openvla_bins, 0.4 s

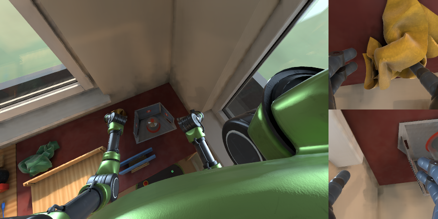R 143 49 871, -17 4 98, -93 32 -17, 104, tips 0 -61 145, 12 60 147, -12 60 147. L -323 61 1005, 3 2 100, -100 -6 3, 80, tips 0 49 146, 12 -48 147, -12 -48 147. Base. Camera 967, 0 -46 -89

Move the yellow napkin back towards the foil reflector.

128 128 128 128 128 128 212 128 128 128 128 128 128 128 128 128 115 143 71 128 128 128 162 128 128 128 128 128 128 128 128 128 128 128 128
